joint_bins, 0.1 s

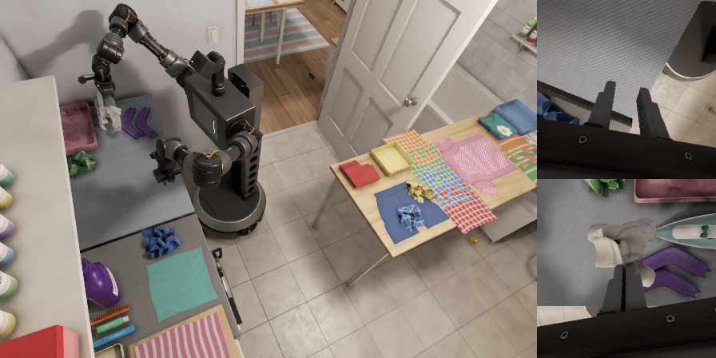R joints 150 39 -127 114 -75 30 -21, 484 -325 1151, 22 -4 -97, -5 -100 3, 2. L joints 121 28 -110 124 -62 17 94, 443 143 997, 3 -15 -99, -100 5 -4, 28. Torso joints 679. Base. Camera 675 984 2238, -42 -38 -83, -77 64 9

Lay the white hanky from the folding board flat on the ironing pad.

127 126 130 128 129 128 135 7 124 130 130 128 133 123 129 64 128 128 128 128
